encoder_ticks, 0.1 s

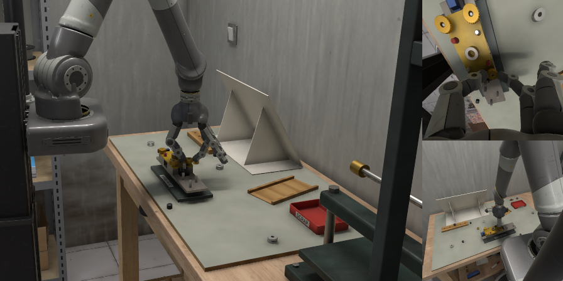R joints -30 24 -16 134 9 27 6, 422 99 106, 0 0 -100, 98 -21 0, 19, tips 0 -23 175, 30 105 173, 0 20 177, -30 105 172. Torso joints 883. Base. Camera 54 -1498 707, 25 91 -32, 97 -25 3
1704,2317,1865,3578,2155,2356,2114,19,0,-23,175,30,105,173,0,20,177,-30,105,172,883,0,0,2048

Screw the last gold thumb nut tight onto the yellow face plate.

1664,2323,1822,3578,2196,2362,2245,5,0,-15,172,30,108,171,0,8,173,-30,108,170,883,0,0,2048
